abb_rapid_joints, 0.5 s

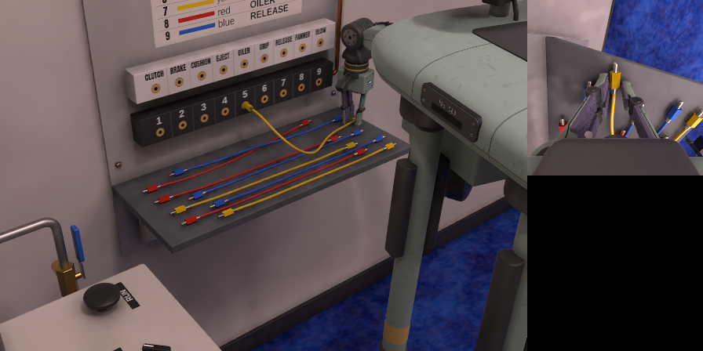R joints 52 99 -95 79 97 -86 85, 818 -141 819, 2 -3 -100, -85 -52 -1, 20. Torso joints 610. Base. Camera -605 657 1637, 80 -30 -53, -35 -94 -1
MoveAbsJ [52.0,98.6,-95.2,78.5,97.3,-86.2,84.5], vmax, fine, tool0;
g_MoveTo 19.5;
Set_torso [610.3];
Set_base [0.0,0.0,0.0];

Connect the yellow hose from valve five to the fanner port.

g_MoveTo 0.0;
